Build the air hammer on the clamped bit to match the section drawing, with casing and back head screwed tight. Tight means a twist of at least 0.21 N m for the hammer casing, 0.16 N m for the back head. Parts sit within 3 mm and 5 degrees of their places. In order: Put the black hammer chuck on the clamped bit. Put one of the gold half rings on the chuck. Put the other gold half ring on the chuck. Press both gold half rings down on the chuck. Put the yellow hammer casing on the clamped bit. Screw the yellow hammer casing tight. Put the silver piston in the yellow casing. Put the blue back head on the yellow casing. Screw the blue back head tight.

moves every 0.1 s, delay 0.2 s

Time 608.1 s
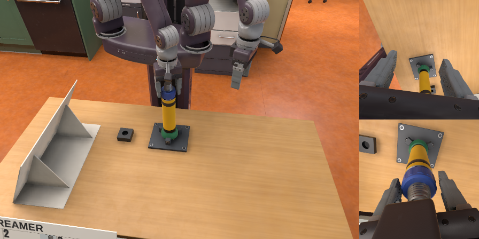C545 R491659442500600500594500533065e461549477 L552632427500600500449500414074e526530473

hold
hold
R499499501500501500460
R499499501500500500460
R499499501500500500460
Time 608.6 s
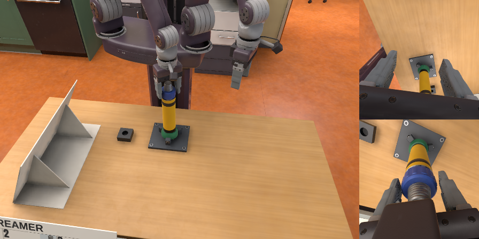C545 R491659442500600500590500543060e461549477 L552632427500600500449500414074e526530473

R500499501500500500490
R500499501500500500490
R500499501500500500490
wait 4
R499499501500508500500
R499499501500517500500
R500500501500527500500
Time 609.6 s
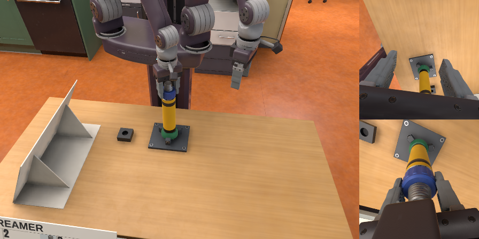C545 R491659442500600500592500539053e461549477 L552632427500600500449500414074e526530473

R500499501500535500500
R500499501500544500500
R500499501500551500500
R500499501500554499500
R500499501500555499500
